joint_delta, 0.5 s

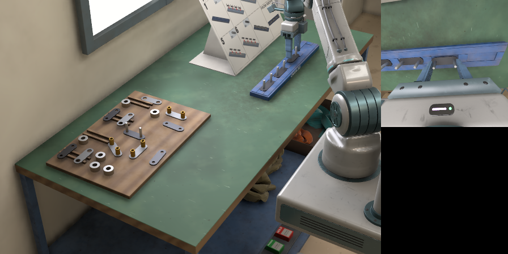R joints 47 55 -10 65 6 66 -55, 447 -506 55, -8 4 -100, -1 -100 -4, 58. Torso joints 494. Base. Camera -254 1257 1058, 44 -69 -58, -85 -53 -2

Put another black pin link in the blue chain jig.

R499511499488499504504489 B500500500
